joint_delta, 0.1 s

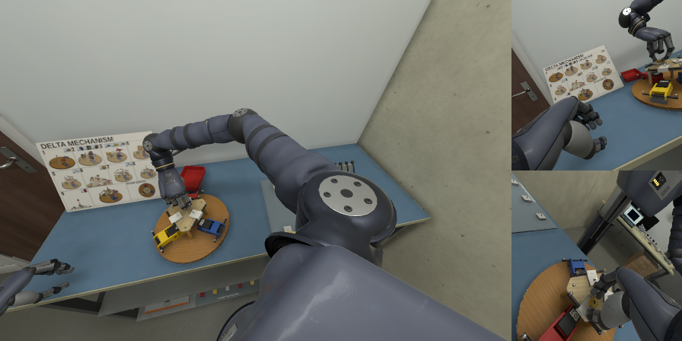R joints 83 34 -102 65 122 -94 -124, 517 -218 129, 0 -1 -100, -88 47 0, 21, tips 15 29 125, 24 65 125, 6 65 125, -10 41 66, -22 40 59. L joints 36 31 -31 73 90 -56 -38, 612 143 101, -1 -47 -88, -68 65 -34, 20, tips 15 -30 124, 21 -64 126, 4 -64 125, -12 -65 122, -27 -67 110. Torso joints 799. Base. Head -55 46. Camera 96 -67 662, 40 -57 -72, -82 -57 0

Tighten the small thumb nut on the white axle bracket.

R501500499501499501501492t500506500i500497501m500496501r500500500l500500500 L500500500501500500501499t500500500i500500500m500500500r500499500l500499500 B500500500
